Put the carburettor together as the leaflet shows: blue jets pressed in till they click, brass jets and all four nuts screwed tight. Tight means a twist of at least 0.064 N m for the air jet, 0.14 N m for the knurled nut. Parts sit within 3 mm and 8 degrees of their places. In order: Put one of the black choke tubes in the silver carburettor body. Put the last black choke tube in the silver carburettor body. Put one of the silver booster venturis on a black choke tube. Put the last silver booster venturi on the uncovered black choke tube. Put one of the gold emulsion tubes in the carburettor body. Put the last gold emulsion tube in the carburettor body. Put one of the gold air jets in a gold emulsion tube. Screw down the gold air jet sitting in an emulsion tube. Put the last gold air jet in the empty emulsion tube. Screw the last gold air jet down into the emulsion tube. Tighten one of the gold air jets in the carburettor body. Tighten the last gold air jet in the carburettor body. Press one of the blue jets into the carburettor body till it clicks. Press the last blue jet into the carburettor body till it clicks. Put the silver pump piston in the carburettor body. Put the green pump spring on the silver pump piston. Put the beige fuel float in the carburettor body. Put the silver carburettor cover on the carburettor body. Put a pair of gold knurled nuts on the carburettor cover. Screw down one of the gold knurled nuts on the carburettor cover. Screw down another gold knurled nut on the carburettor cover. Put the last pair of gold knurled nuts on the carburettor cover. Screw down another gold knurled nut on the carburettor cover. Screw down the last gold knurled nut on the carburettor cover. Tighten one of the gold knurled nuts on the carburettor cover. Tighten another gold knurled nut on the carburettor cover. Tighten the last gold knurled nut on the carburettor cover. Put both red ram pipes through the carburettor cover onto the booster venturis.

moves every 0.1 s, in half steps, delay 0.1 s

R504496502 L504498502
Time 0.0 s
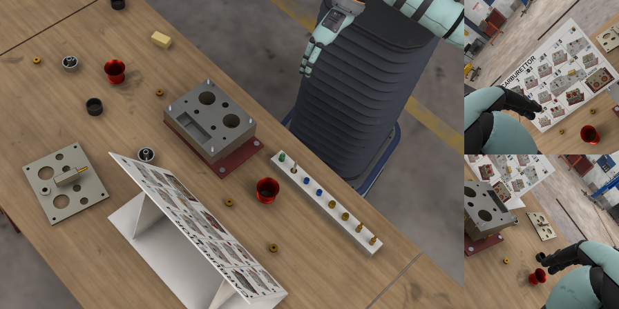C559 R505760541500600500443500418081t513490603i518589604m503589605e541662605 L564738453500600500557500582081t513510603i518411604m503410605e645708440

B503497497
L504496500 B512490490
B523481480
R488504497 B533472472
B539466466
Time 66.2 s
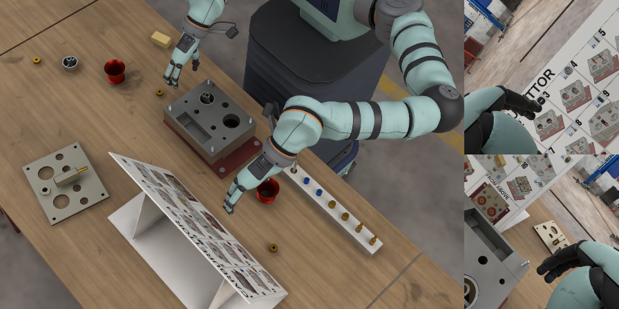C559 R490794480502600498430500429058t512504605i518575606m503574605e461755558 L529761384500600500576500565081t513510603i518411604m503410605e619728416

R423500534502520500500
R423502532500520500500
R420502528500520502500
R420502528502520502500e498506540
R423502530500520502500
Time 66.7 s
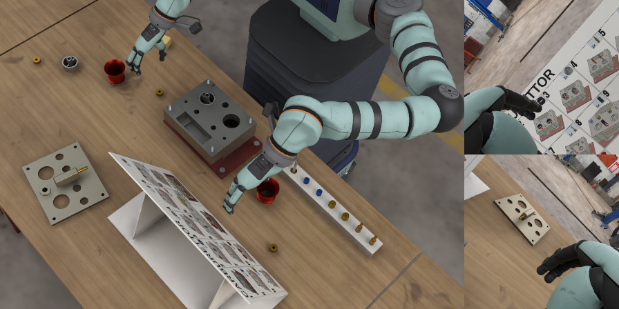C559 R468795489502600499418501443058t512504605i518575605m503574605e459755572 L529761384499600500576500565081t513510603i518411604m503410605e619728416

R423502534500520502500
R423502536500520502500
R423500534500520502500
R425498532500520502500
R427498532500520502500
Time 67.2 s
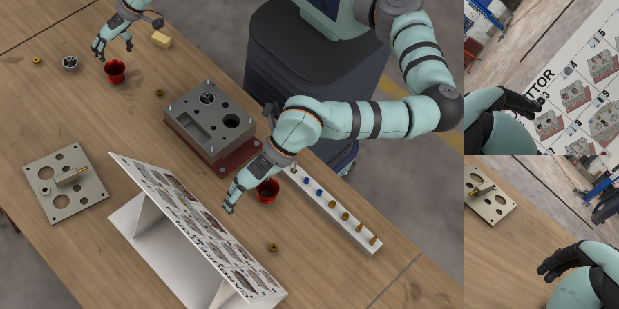C559 R446796498501600499408500460058t512504605i518575605m503574605e459753582 L529761384500600500576500565081t513510603i518411604m503410605e619728416

R429500533502520500500
R429502533502520500500
R427506536500520502500
R427516536500520502500
R433528533500518502500
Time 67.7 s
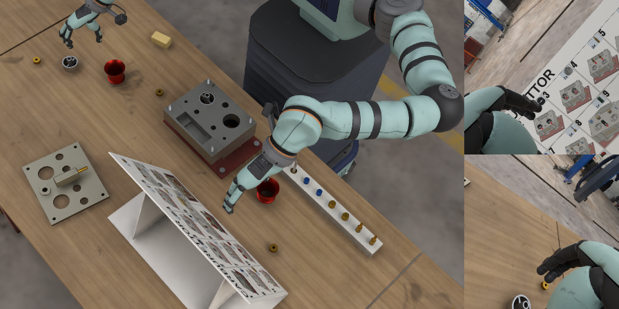C559 R426798507501600500403501478058t512504605i518575606m503574605e460753587 L529761384500600500576500565081t513510603i518411604m503410605e619728416

R447548528
R462564524
R476564521
R486556516
R493538511
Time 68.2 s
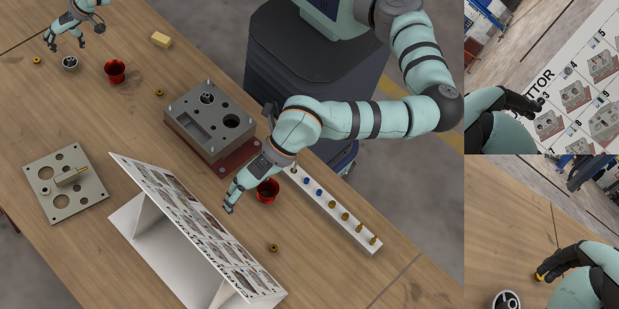C559 R415814513501600500402501482058t512504605i518575605m503574605e461760589 L529761384500600500576500565081t513510603i518411604m503410605e619728416

R496522504
R500510502
hold
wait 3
R502496500
R502494498
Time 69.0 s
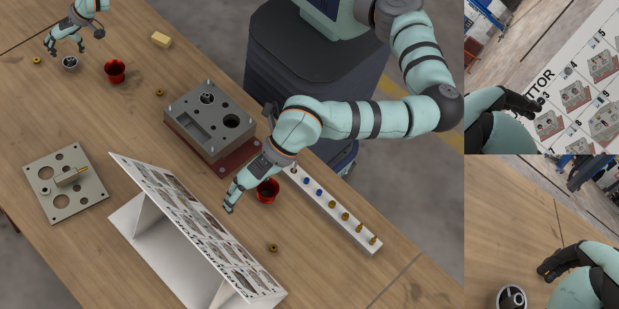C559 R415818514500600500402500482058t512504605i518575605m503574605e461762589 L529761384500600500576500565081t513510603i518411604m503410605e619728416

hold
hold
R502498502
R502504500
R500510498
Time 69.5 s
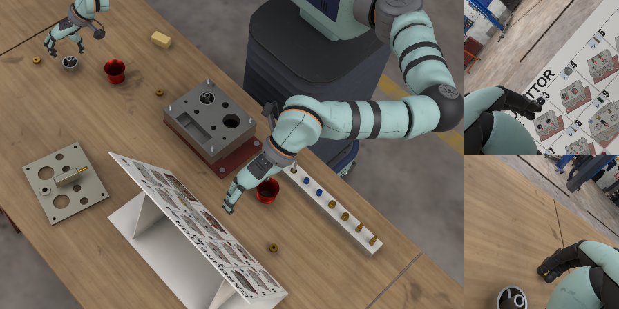C559 R415818513500600500402500482058t512504605i518575605m503574605e461762588 L529761384500600500576500565081t513510603i518411604m503410605e619728416

R500522498
R500532498
R500534500
R502528502
R502518502
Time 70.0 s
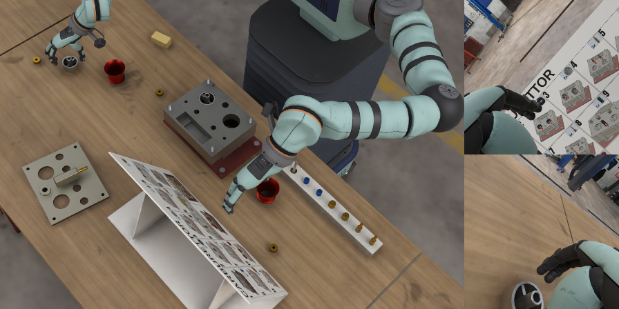C559 R414826513500600500402500482058t512504605i518575605m503574605e462767586 L529761384500600500576500565081t513510603i518411604m503410605e619728416

R500510502
R500504502
hold
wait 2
Rt500504500i500496500m500495500
hold
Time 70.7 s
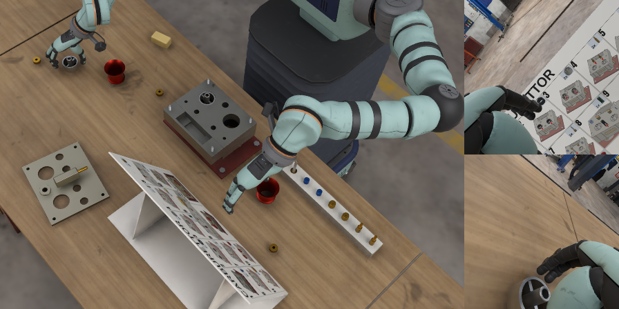C559 R414828513500600500402500482058t512504605i518575605m503574605e462768586 L529761384500600500576500565081t513510603i518411604m503410605e619728416

Ri500496500m500495500
Rt500503500i500496500m500495500
Rt500503500i500496500m500495500
Rt500503500i500495500m500495500
Rt500504500i500495500m500495500
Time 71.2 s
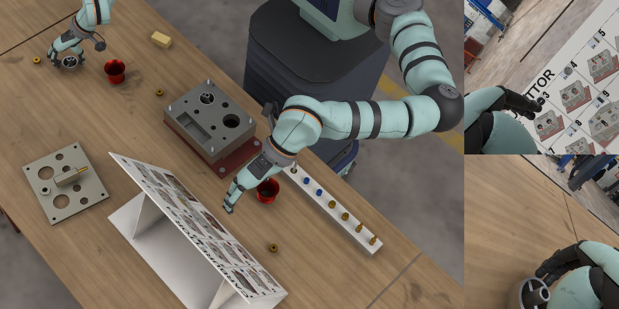C559 R414828513500600500402500482045t513509605i518568605m503566605e462768586 L529761384500600500576500565081t513510603i518411604m503410605e619728416

Rt500504500i500495500m500495500
Rt500504500i500495500m500495500
Rt500500499i500495500m500495500
Rt500499500i500494500m500501500
Rt500507499i500497499m500499499
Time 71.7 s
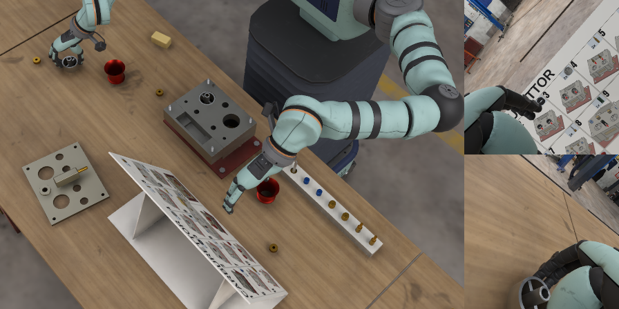C559 R414828513500600500402500482038t513510604i518561606m503560605e462768586 L529761384500600500576500565081t513510603i518411604m503410605e619728416

Rt501515498i500495498m500498499
Rt501518497i500494498m500495499
Rt501512499m500496500
Ri500492499m500495499
hold
